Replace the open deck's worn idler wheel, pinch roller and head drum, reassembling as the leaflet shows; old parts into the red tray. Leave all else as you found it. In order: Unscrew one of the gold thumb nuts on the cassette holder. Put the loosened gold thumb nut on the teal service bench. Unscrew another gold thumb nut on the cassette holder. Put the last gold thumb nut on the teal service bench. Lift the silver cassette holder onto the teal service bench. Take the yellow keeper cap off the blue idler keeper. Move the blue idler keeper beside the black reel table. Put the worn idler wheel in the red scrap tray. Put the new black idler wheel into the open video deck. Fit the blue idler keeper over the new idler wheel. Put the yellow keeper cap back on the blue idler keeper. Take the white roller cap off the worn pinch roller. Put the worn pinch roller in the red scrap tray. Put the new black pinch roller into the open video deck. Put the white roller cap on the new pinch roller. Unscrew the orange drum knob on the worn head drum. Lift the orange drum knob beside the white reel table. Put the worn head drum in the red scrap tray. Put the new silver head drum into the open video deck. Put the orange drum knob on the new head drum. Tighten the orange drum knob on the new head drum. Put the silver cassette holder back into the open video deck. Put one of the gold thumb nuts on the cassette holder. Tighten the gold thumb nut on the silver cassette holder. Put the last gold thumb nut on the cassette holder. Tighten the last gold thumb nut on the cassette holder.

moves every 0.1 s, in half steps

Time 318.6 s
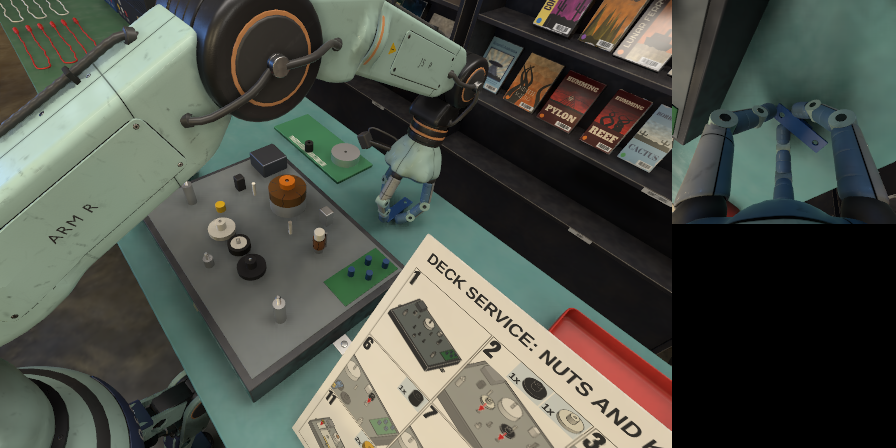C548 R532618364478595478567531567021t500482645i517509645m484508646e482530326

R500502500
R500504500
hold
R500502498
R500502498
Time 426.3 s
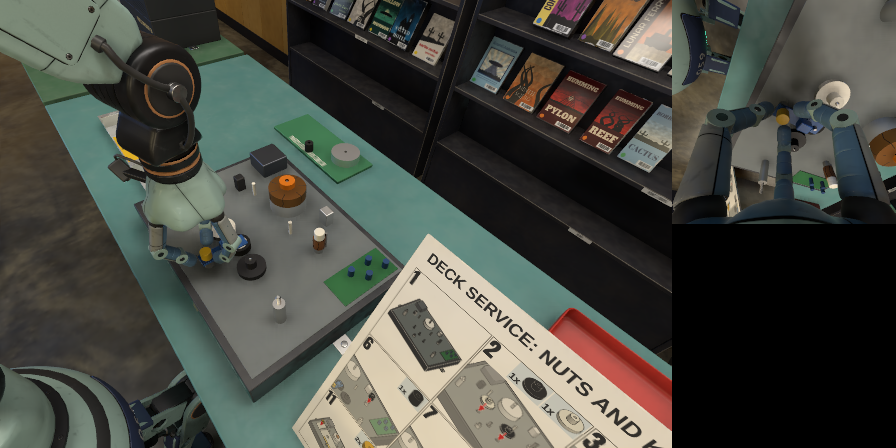C548 R460602327501600500577499563028t500478646i519511647m481511646e424480275

hold
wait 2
R500496500
R500490500
R500488500
R502488500
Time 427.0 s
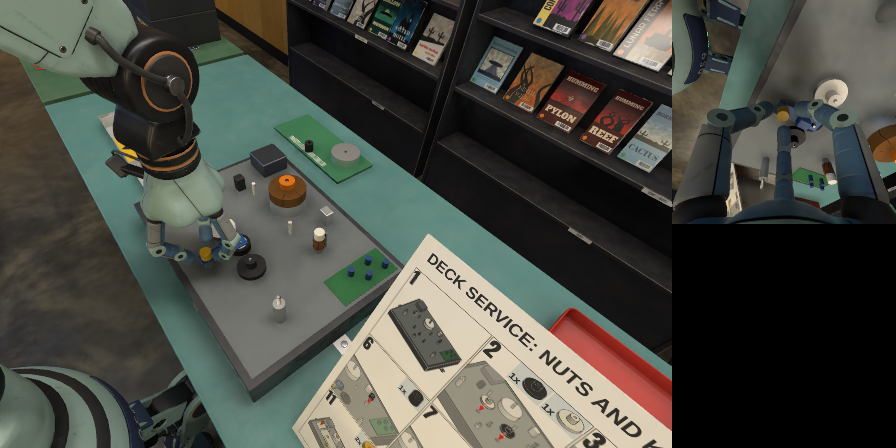C548 R460601327501600500577499563029t500478646i519511647m481511646e424479274

R502486500
R500486500
hold
hold
R500500500t500504500i496497500m504498500
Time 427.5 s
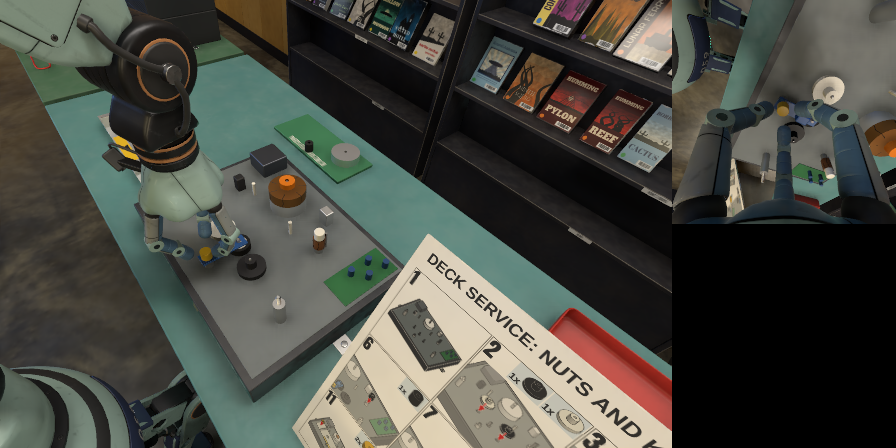C548 R460598327501600500577499563028t500478646i519511647m481511646e422479272

hold
Rt500504500m504498500
Rt500502499i496498498m504498498
Rt500507497i490495495m510494495
Rt500502499i496498498m504497498
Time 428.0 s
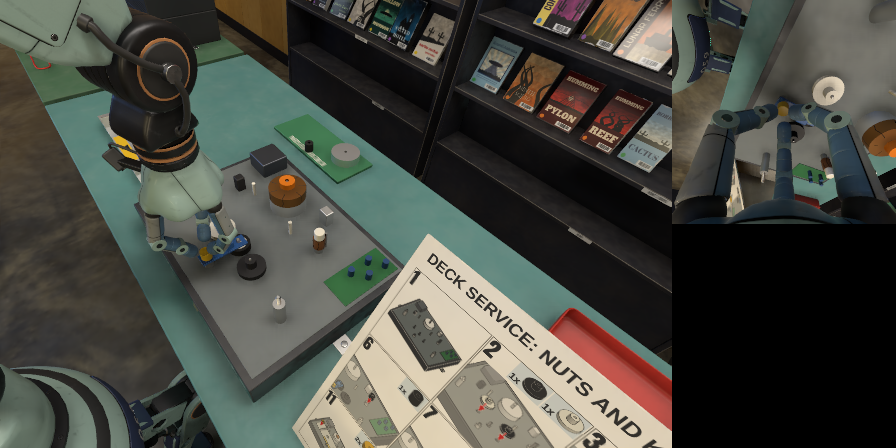C548 R460598327501600500577499563010t500485645i511506644m489506644e422479272

Rt500507498i491495496m509495496
Rt500510495i487492492m512493492
Rt500500502i502501503m498501503
Rt500498504i504503505m496503505
Rt500496503i506504504m494504504
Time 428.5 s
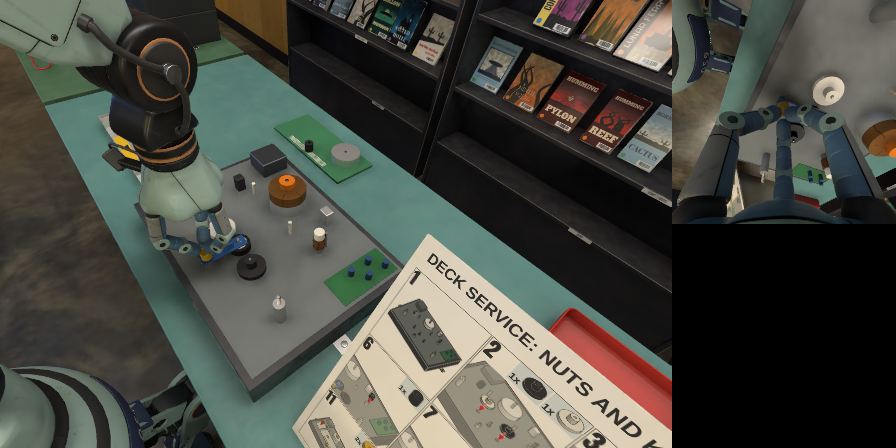C548 R460598327501600500577499563007t500488646i510505646m490505646e422479272

Rt500503499i496498499m504498499
Rt500505500i497498500m503498500
Rt500504501m503499501
Rt500503501i498499501m502499501
Rt500505500i497498500m503498500
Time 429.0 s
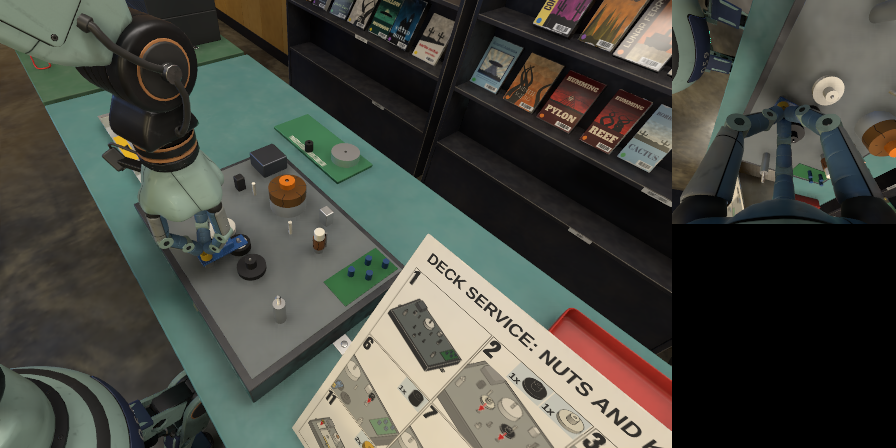C548 R460598327501600500577499563001t500491647i507504647m493504647e422479272

Ri496498500m504497500
Rt500506497i493496496m507496496
Rt500512493i485491490m515491490
Rt500518489i478487484m522487484
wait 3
R500502498
R500504498
hold
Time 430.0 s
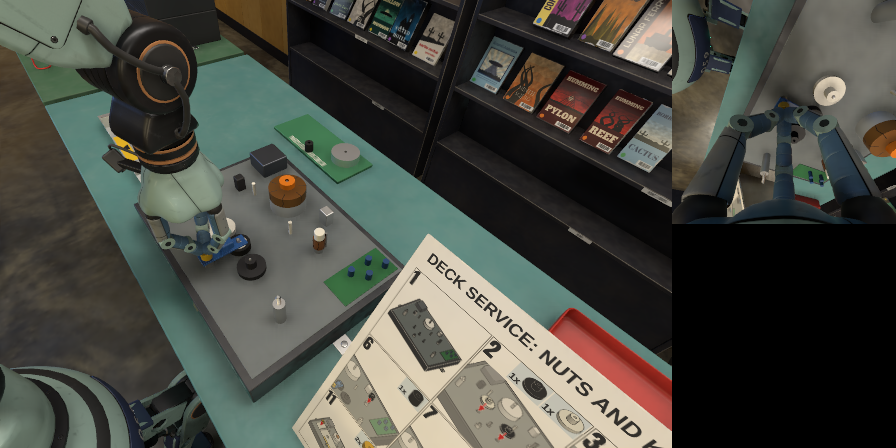C548 R460599327501600500577499563000t500494647i505503646m495503646e422479272

R498502500
hold
hold
R500502502
hold
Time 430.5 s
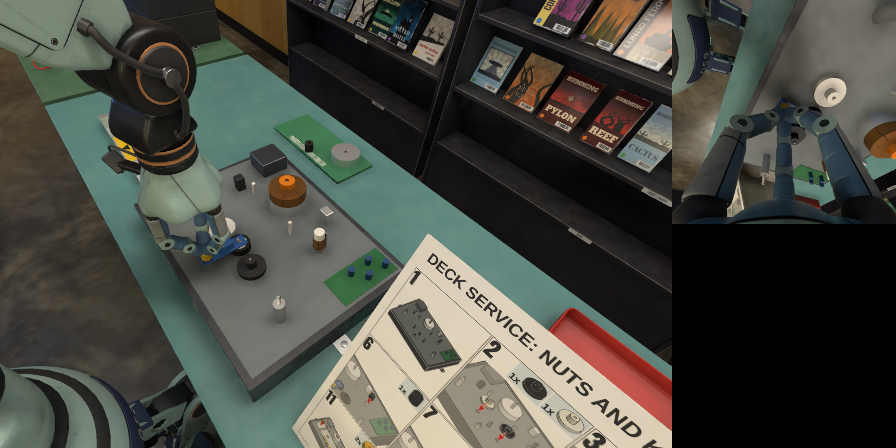C548 R459599327501600500577499563000t500494647i505503646m495503646e423479272

R500502500
hold
R500504500
hold
R500506500
hold
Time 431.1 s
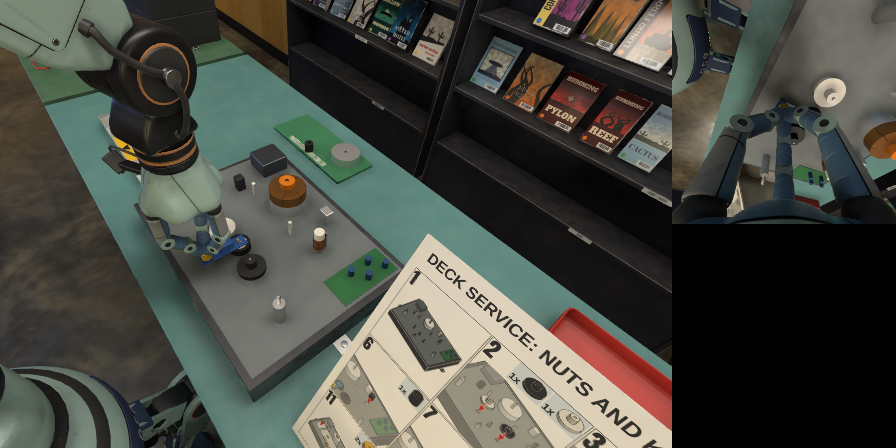C548 R459599327501600500577499563000t500494647i505503646m495503646e423479272

R500506500t500516491i481489487m519489487
R500508500i482490487m518490487
Rt500514492i483490488m517490488
Ri484491489m516491489
R500508500t500510495i489494493m512494493
Rt500507497i492496496m508496496
R500510500
Rt500508496i491495495m509495495
R500500500t500510495i490495494
Ri489494494m511494494
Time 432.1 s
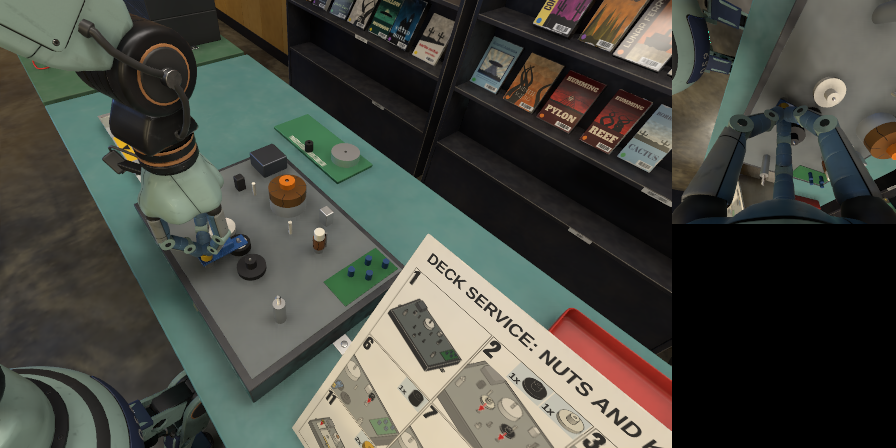C548 R459599327501600500577499563000t500493647i506503647m494503647e423479272

Rt500511494i488493492m512493492
Rt500512494i487492492m513492492
Ri485492491m514492491
Rt500513493i484491490m515491490
Rt500514492i483490489m516490489
R500498500t500512493i485491490m515491490
R500496500t500511494i487492492m513492492
R500496500t500507496i491495494m509495494
R500496500t500501498i497498497m503498497
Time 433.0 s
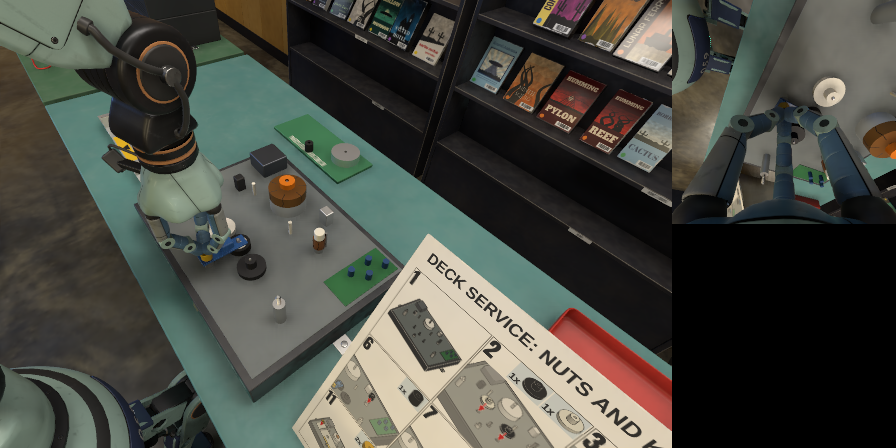C548 R459599327501600500577499563000t500494647i506504647m494504647e422479272

Rt500486500i511506500m489506500
Rt500485500i512507500m488507500
Rt500488500
hold
hold
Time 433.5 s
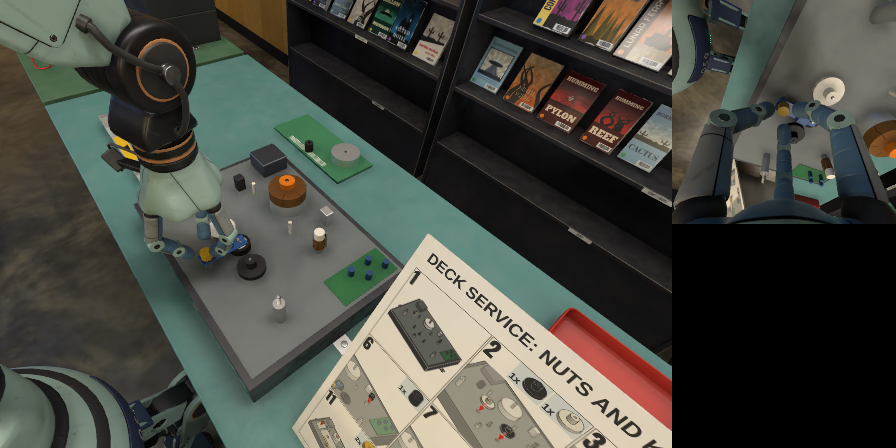C548 R459598327501600500577499563025t500479647i517510647m483510647e422479272

hold
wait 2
R500504500
R500508500
R500510500
R500508500
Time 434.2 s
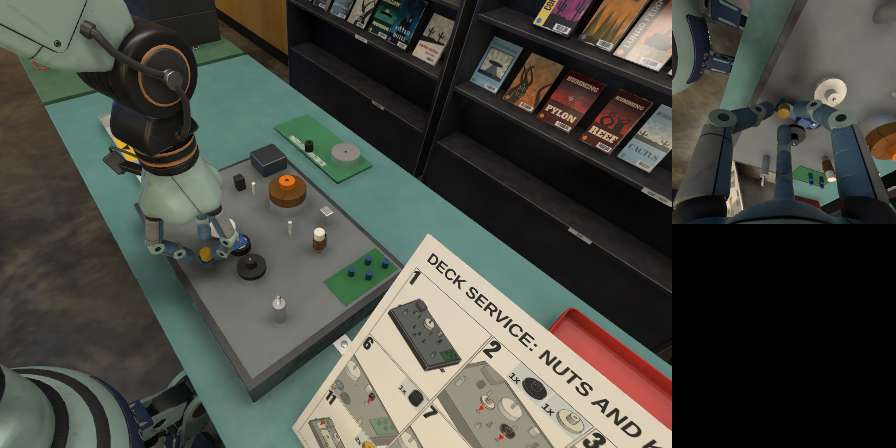C548 R459600327501600500577499563026t500479647i518511647m482511647e423479273

R500508500
R500508500
R500508500
R500508500
R500506500
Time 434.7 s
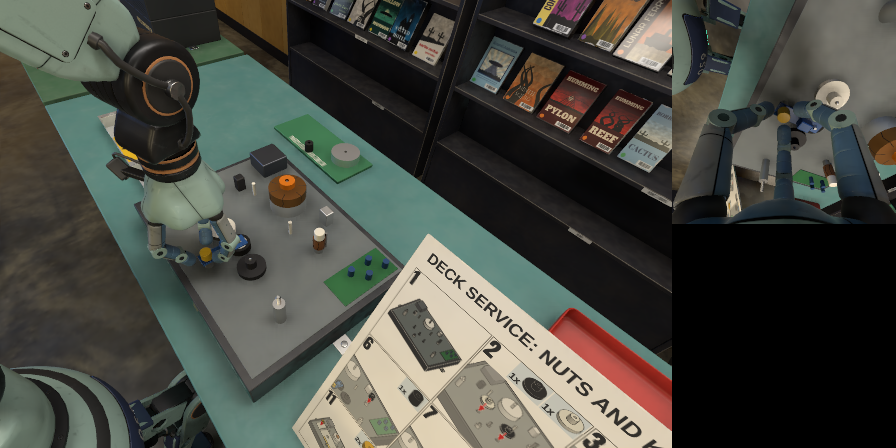C548 R459602327501600500577499563026t500479647i518511647m482511647e424480274

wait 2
Ri499499500m501499500
Rt500502499i497498499m503498499
Rt500502500i498499500m502499500
Rt500502500i498499499m502499499
Rt500502500i498499500m502499500
Ri497499499m503499499
Rt500502500i499499500m501499500
Ri499499499m501499499
Ri500500501m500500501
Ri498499500m502499500
Rt500502500i499499501m501499501
Ri498499499m502499499
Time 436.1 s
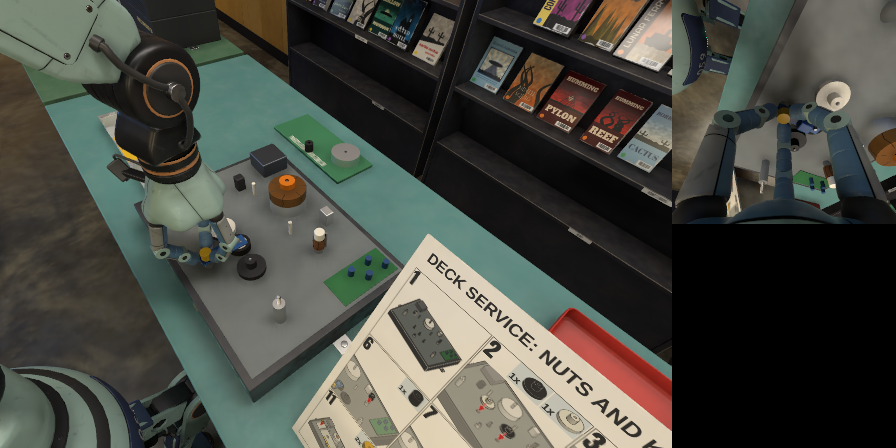C548 R459602327501600500577499563016t500484646i513508646m486508647e424480274

hold
Rt500502500i498499499m502499499
hold
hold
Rt500501499
Rm502499499
hold
hold
hold
hold
R500498500
hold
R500498500
hold
R500498500
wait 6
Rm501499500
R500500500t500499500i500500501m501500500
Rt500498500i502501500m498501500
Rt500496500i504502500m496502500
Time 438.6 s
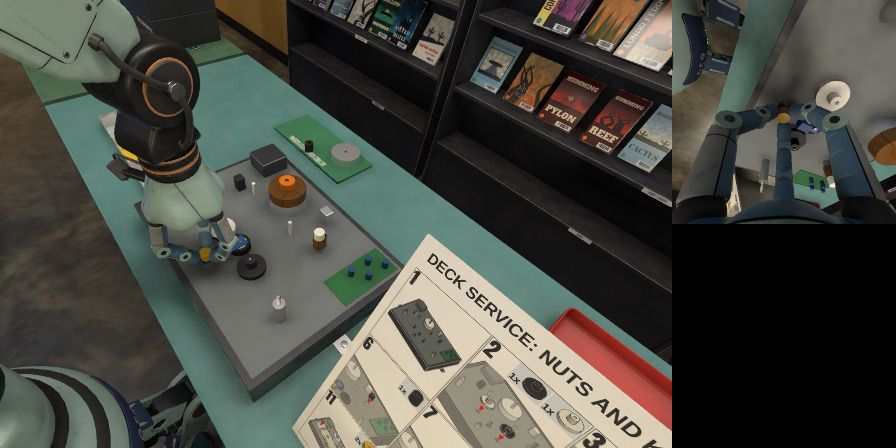C548 R459602327501600500577499563015t500484646i513508647m486508646e424480274

Rt500495500i505503500m495503500
hold
Rt500497500i503502500
hold
hold
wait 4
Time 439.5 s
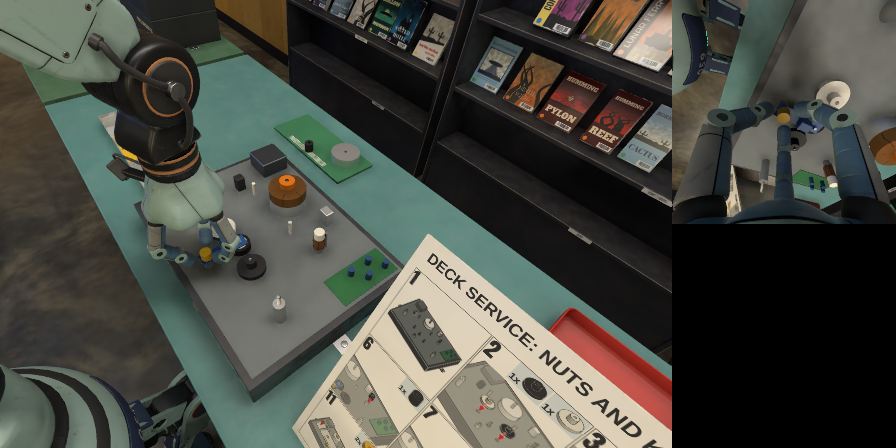C548 R459602327501600500577499563027t500478646i519511646m481511647e424480274

R500496500
R500490500
R500482500
R502476500
R510472503
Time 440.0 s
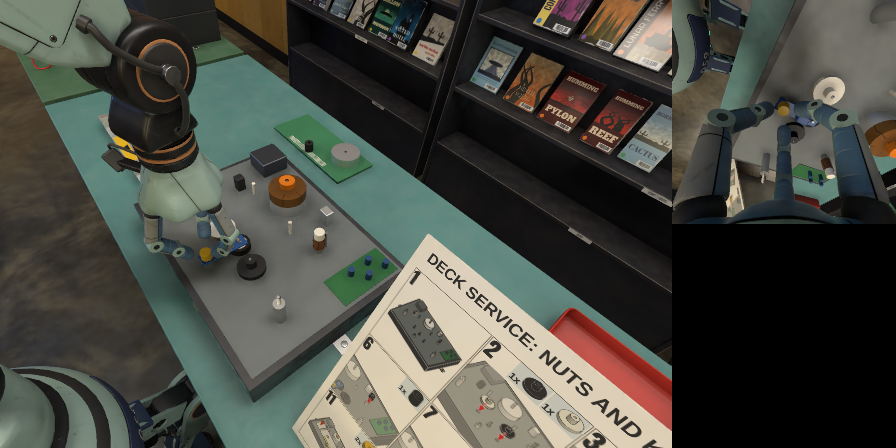C548 R460598327501600500577499563027t500478646i519511646m481511647e422479272

R522472505
R539482507
R553494510
R557496510500500502500
R557494510
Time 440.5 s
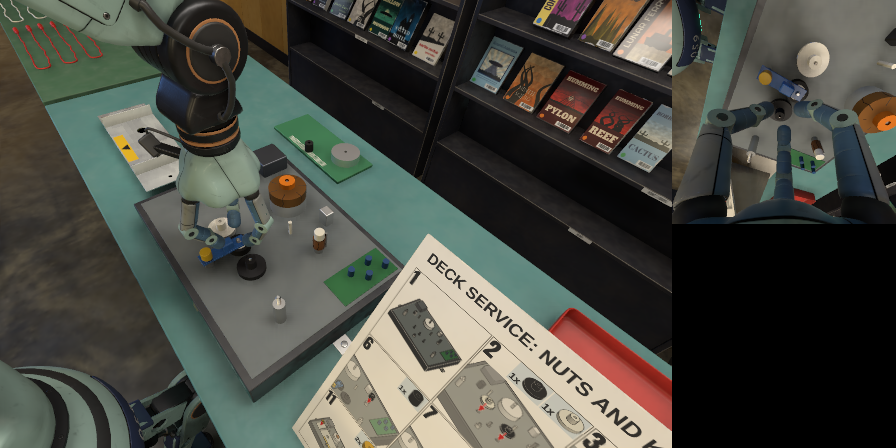C548 R472594329499600500577500563027t500478646i519511646m481511647e424480277

R557496510
R557498512
R555498512
R555498512
R557498512
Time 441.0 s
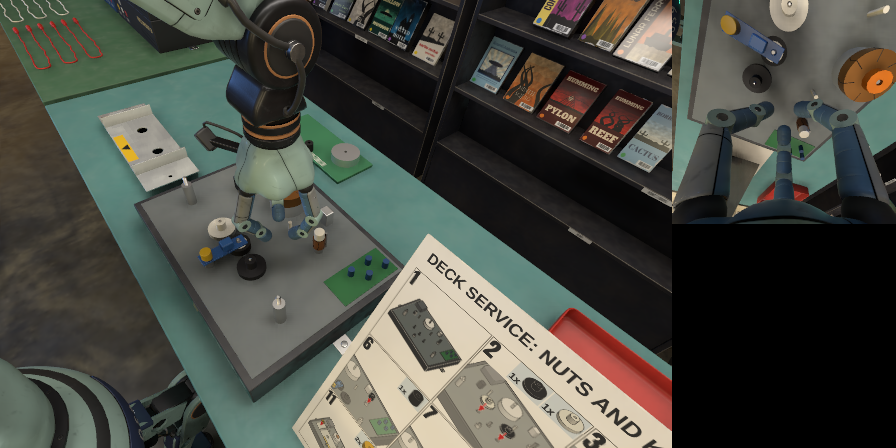C548 R487593332499600500577500563027t500478646i519511646m481511647e432481285

R557498512
R549500511
R543504509
R531510510
R519514509
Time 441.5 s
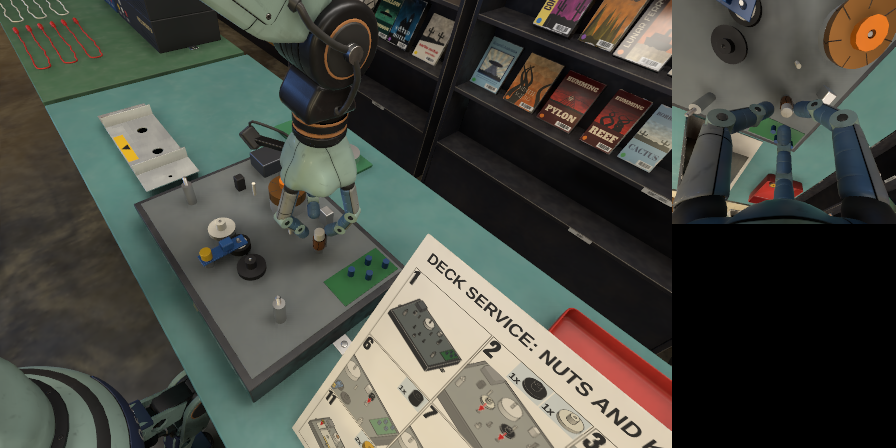C548 R498595335499600500577500563027t500478646i519511646m481511647e440484291

R510512505
R506506502
hold
hold
R500500500
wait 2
R500504500
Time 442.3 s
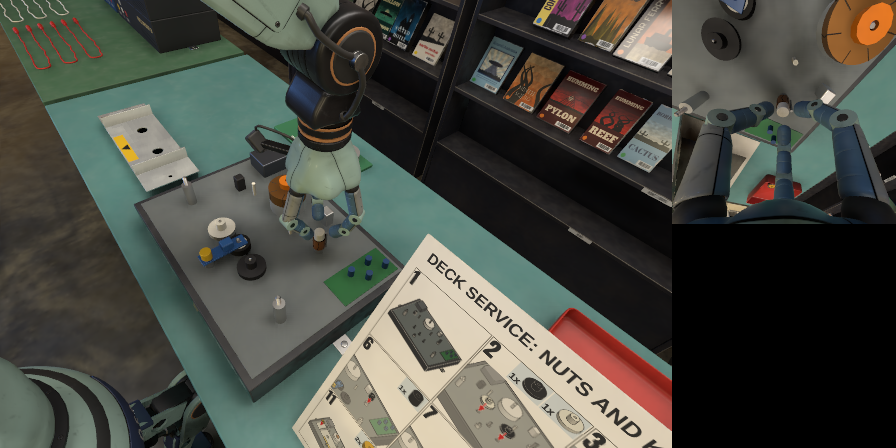C548 R500596335500600500577500563027t500478646i519511646m481511647e442485292

R500508500
R500510500
R500510500
R500510500
R500508498
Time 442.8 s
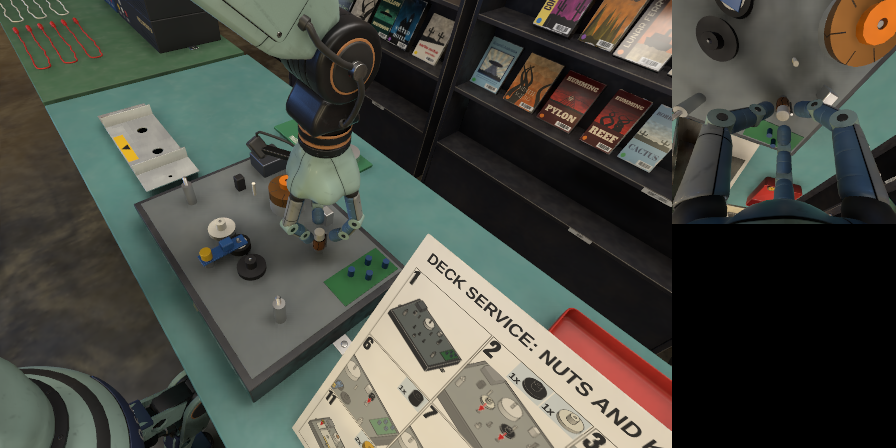C548 R500598336500600500577500563027t500478646i519511646m481511647e443485293

R500508498
R500508500
hold
hold
Rt500503500i498499500m502499500
Rt500504499i494497498m506496498
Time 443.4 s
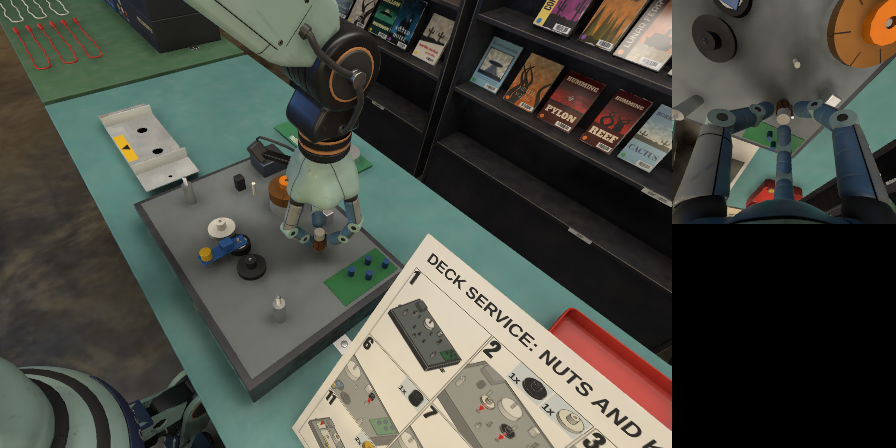C548 R500600335500600500577500563027t500479646i519511646m482511646e443485294

Rt500502500i498499500m502499500
Rt500506498i492495496m508495496
Rt500502501i499499501m501500501
Rt500503499i496497498m505497498
Rt500508496i489494494m511493494
Rt500515491i481489487m520489487
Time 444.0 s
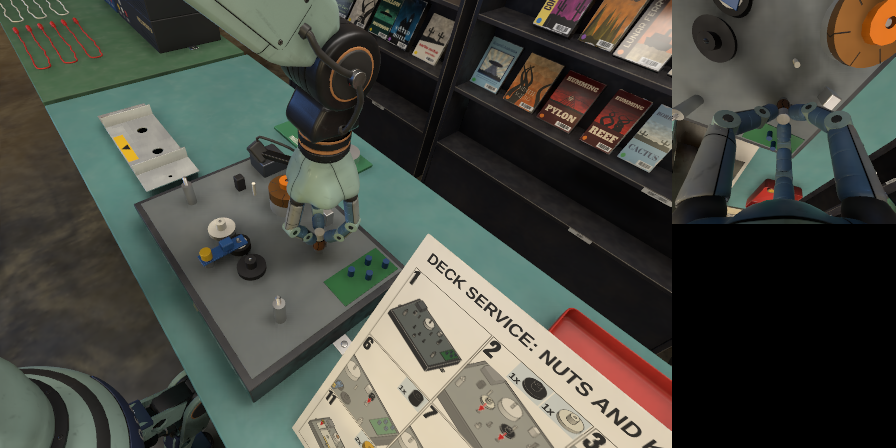C548 R500600335500600500577500563012t500485645i512507644m488507645e443485294

hold
Rt500515492i482489488m519490487
Rm518489488
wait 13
R500498500t500514493i483488489m519490488
hold
hold
hold
hold
R500496500
hold
R498496500i481489487m518490487
R498494500
hold
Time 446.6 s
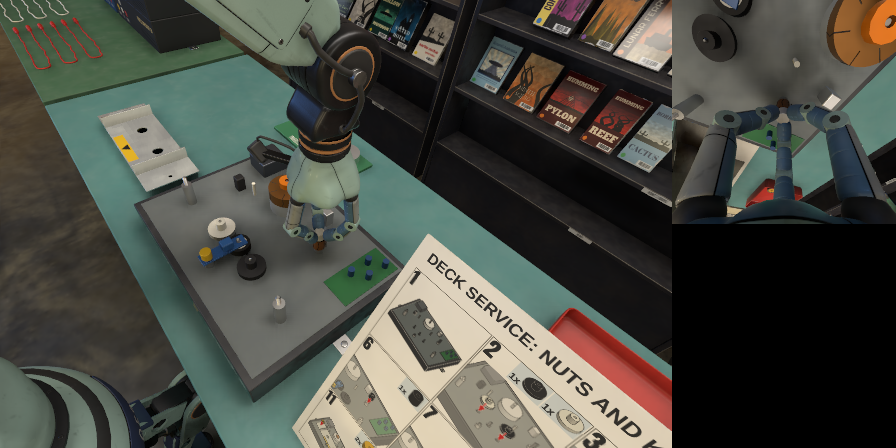C548 R500599335500600500577500563010t500486645i512506644m490506644e443485294

hold
R500498500
R500498500
Rt500515492m517491489
R500498500
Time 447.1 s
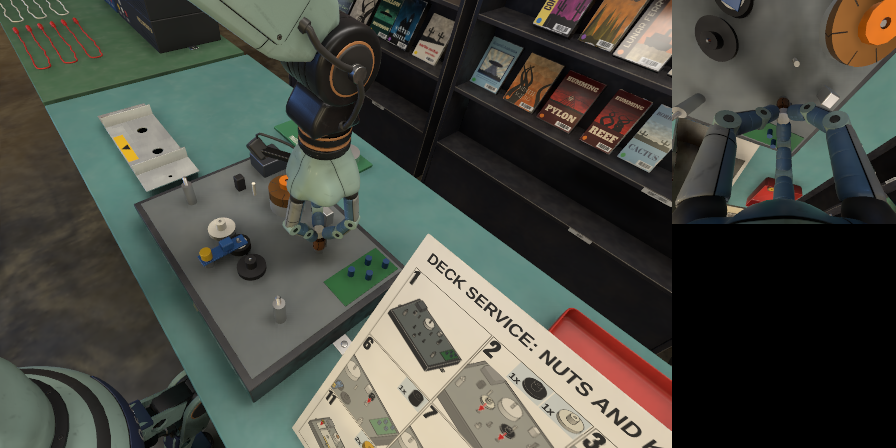C548 R500598335500600500577500563009t500486645i512506644m491505643e443485293

R500498500
R500498500
hold
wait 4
R500502500
hold
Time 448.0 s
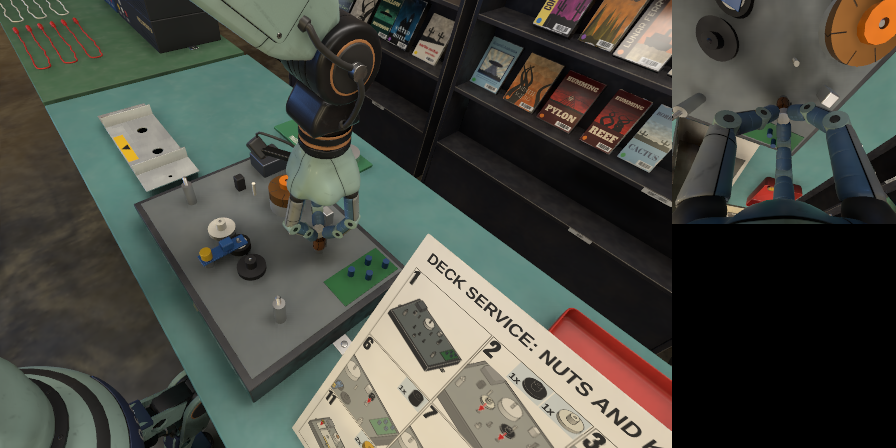C548 R500598335500600500577500563009t500486645i512506644m491505643e443485293

Rm516491490
hold
hold
Rt501511495i485492491m512494493
Rt501508497i489493494m508496496
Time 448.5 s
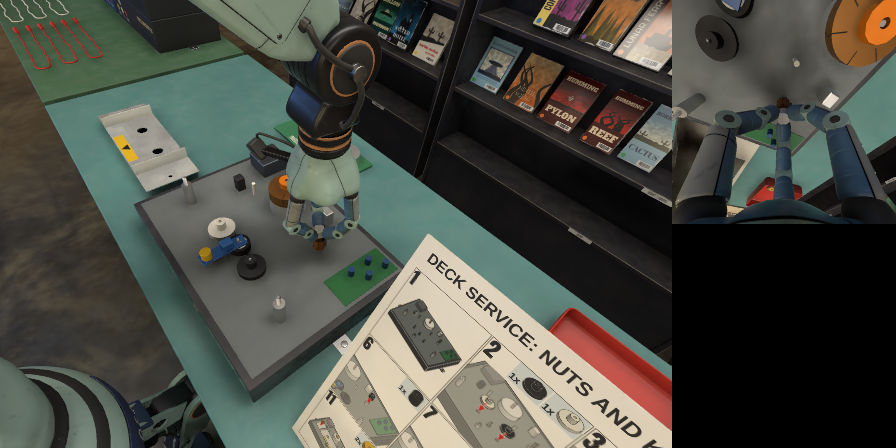C548 R500598335500600500577500563010t500486645i512506644m490505644e443485293

Rt501506497i492495495m506498497
Rt501505498i494496497m504499499
Rt501504498i495497497m503499499
Rt501503499i496497498m502499500
Rt501502499m502499499
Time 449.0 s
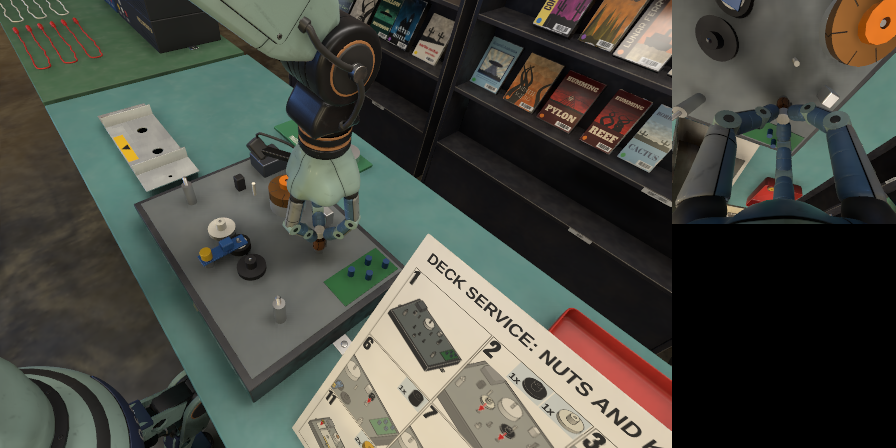C548 R500598335500600500577500563012t500485645i512506645m489506645e443485293

Ri497497498m501499499
Rm501500499
Ri497498499
Ri498498499
Rt500501499i499499499m501500500
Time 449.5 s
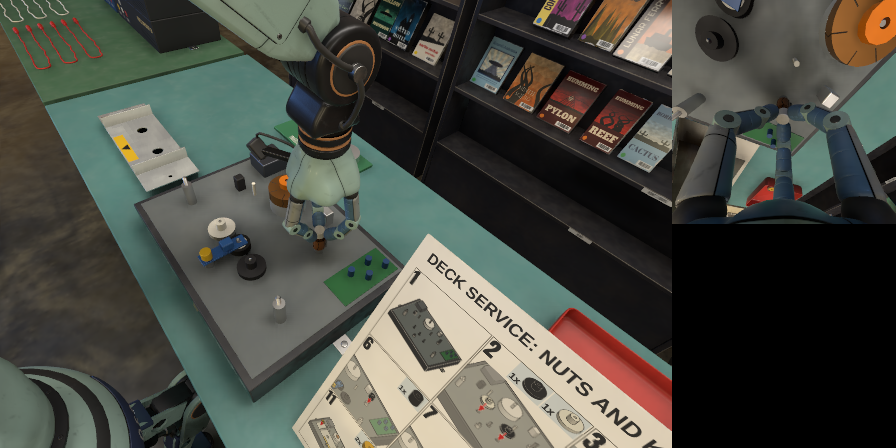C548 R500598335500600500577500563013t500484645i512506645m488507645e443485293

Rm499501501
R500498500
R500494500t500501500i499499500m501500500
R500492500m502499499
R500494500
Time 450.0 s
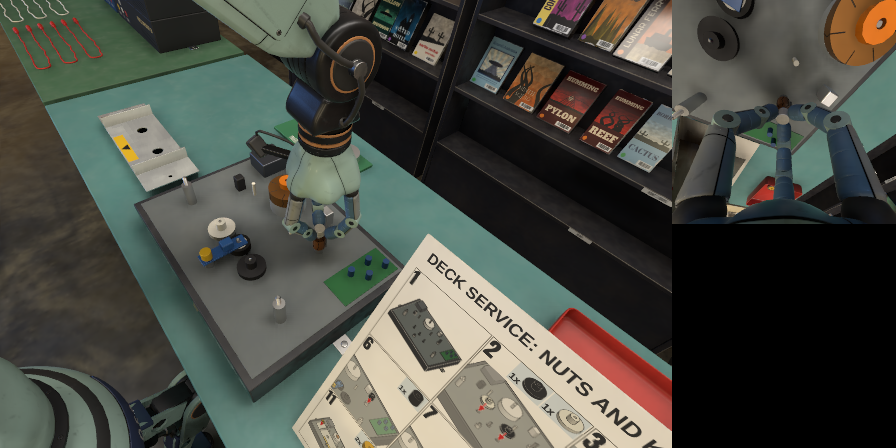C548 R500597335500600500577500563014t500484646i512507645m488507646e442485293

R500492500i499498499
R498488498t500502499i498498499
R494488494
R489492489m501499500
R485496485
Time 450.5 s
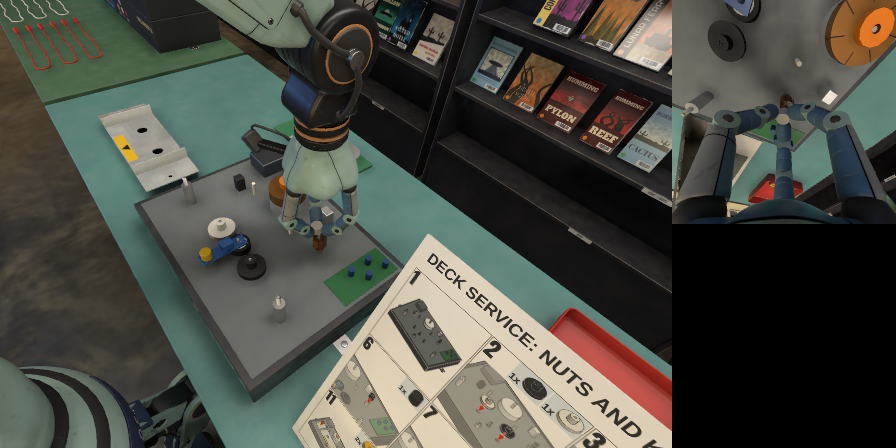C548 R498595334500600500577500563013t500484645i512506645m488507645e440484291

R481500483
R479500483
R479500481
R479504481
R479508483
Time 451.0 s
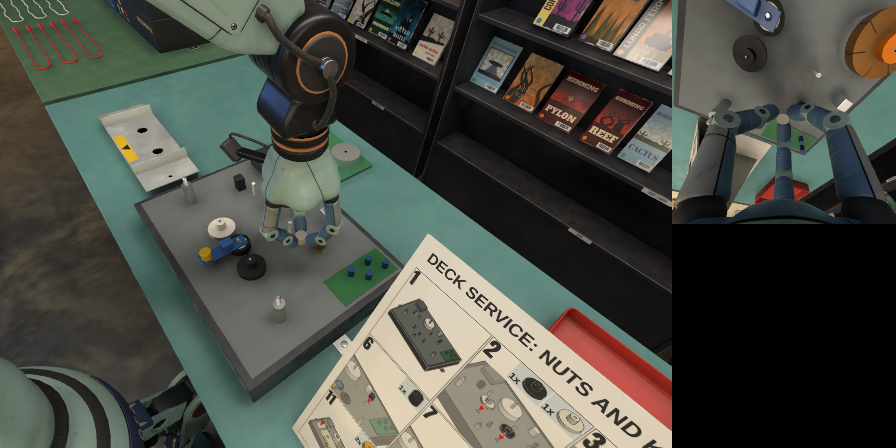C548 R493595329500600501577500563013t500484645i512506645m488507646e435482288

R483514485
R489520489
R496524494
R498528496
R498528498
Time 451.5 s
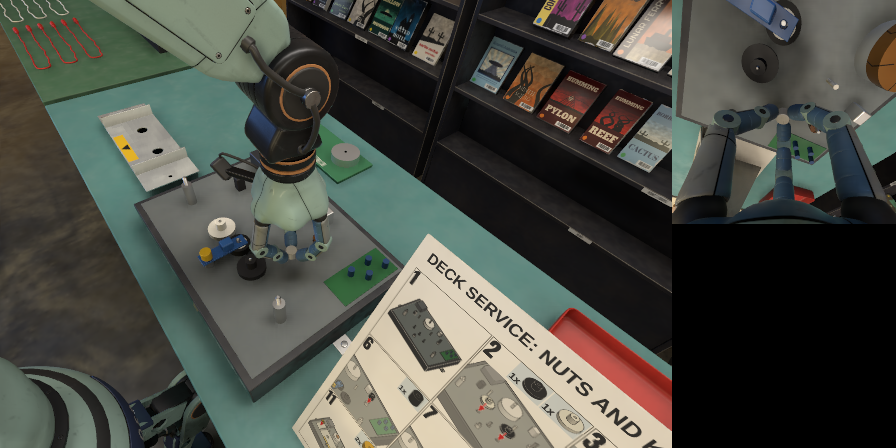C548 R490601327500600500577500563013t500484645i512506645m488507646e436482288

R500524500
R500520502
R500516502
R500510500
R500506498
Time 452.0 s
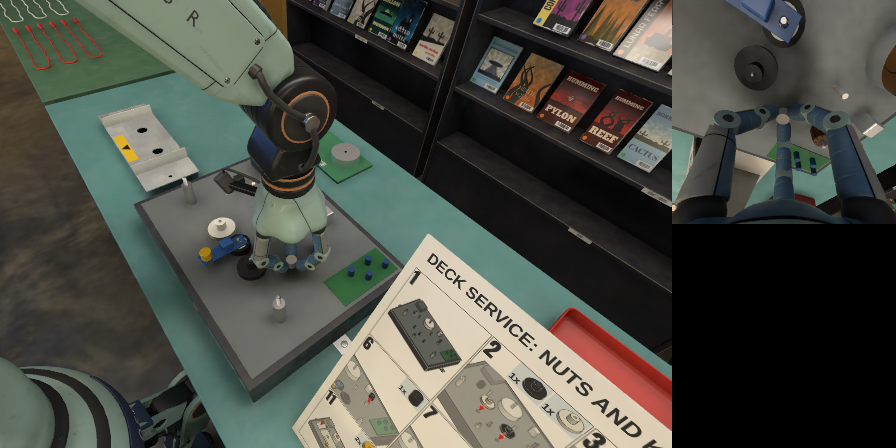C548 R490606327500600500577500563013t500484645i512506645m488507646e439483290

hold
R500502500
hold
hold
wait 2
Rt500502500m501498499
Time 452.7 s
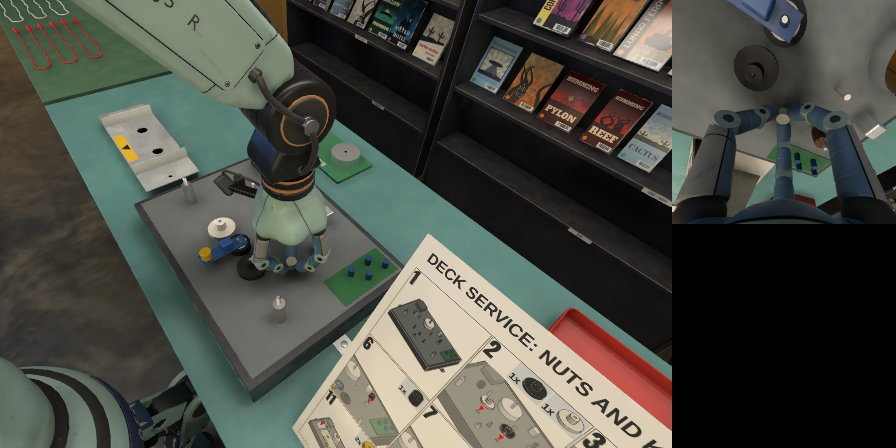C548 R490606327500600500577500563013t500484645i512506645m488507646e439483290

R500502500
hold
R500502500
R502502500
hold
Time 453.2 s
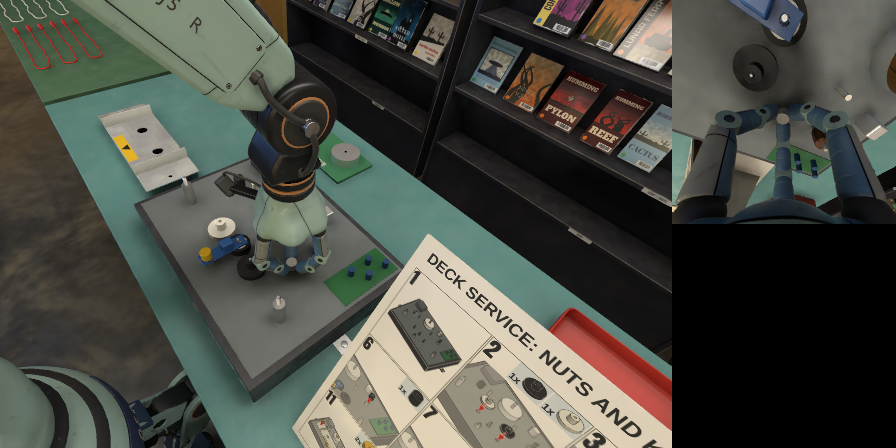C548 R490607327500600500577500563013t500484646i512506645m488506646e439484291

R500502500
hold
R498502500
hold
R500502500
R500502500t500503499m503499499
R500502502
